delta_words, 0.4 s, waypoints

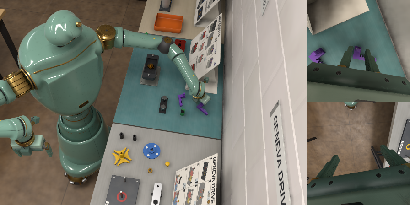R -440 1129 528, 0 100 0, 100 0 1, 110. L 327 1351 976, 31 90 30, 70 0 -72, 32. Base. Camera 1407, 3 82 58, 100 -4 0

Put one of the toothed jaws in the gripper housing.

R right 0 L down 25 tipaway 0
